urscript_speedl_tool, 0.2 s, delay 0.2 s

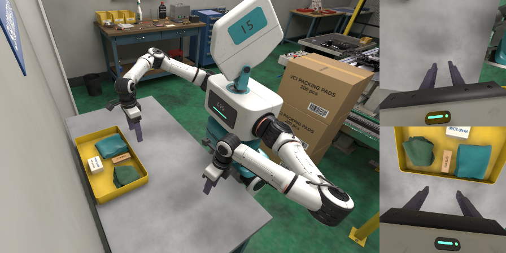R -223 664 769, 6 100 4, -55 0 83, 90. L 121 703 504, -10 99 9, 64 0 77, 38. Base. Camera 1636, 4 62 78, 100 -6 0

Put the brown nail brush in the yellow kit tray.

speedl(in_tool([-0.001, -0.001, -0.003, 0.00, 0.00, 0.00]), a=5) # right
rq_move(76) # right
speedl(in_tool([0.000, 0.000, 0.000, 0.00, 0.00, 0.00]), a=5) # left
rq_move(180) # left
set_base([0.000, 0.000, 0.00])
